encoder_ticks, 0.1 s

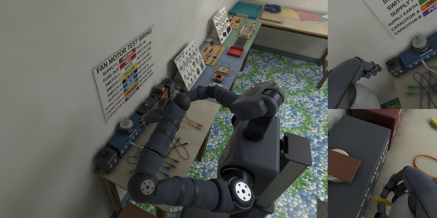R joints 57 49 -75 83 -134 72 -31, 622 -344 39, 46 34 -82, -10 -90 -43, 0, tips 17 35 107, 19 55 108, 7 45 62, -10 43 55, -22 42 51. L joints 112 28 -72 116 83 -105 85, 437 51 447, 0 0 -100, -100 0 0, 96, tips 15 12 123, 21 -106 124, 4 -106 125, -13 -107 122, -28 -104 102. Torso joints 731. Camera 187 613 1166, 25 -66 -70, -93 -37 1
2701,2603,1196,2987,521,2872,1696,0,17,35,107,19,55,108,7,45,62,-10,43,55,-22,42,51,3326,2366,1227,3369,2991,851,3018,96,15,12,123,21,-106,124,4,-106,125,-13,-107,122,-28,-104,102,731

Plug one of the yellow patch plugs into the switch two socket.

2705,2595,1197,2971,523,2869,1690,0,21,56,94,23,36,94,7,46,63,-10,43,56,-21,41,51,3326,2365,1226,3367,2990,851,3017,96,15,12,123,21,-106,124,4,-106,125,-13,-107,122,-28,-104,102,731
